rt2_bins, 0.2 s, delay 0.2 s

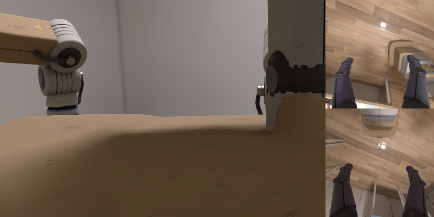R 346 13 221, 0 0 -100, 0 100 0, 126, tips 0 -74 146, 0 74 147. L 387 424 245, 0 0 -100, 0 -100 0, 126, tips 0 75 146, 0 -74 147. Base. Camera -182 5 521, 92 35 -16, 34 -94 -5

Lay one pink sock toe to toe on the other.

0 128 128 128 128 128 128 0 128 128 128 128 128 128 128 128 128 128 128 128 0 128 128 128 128 128 128 135 137 127
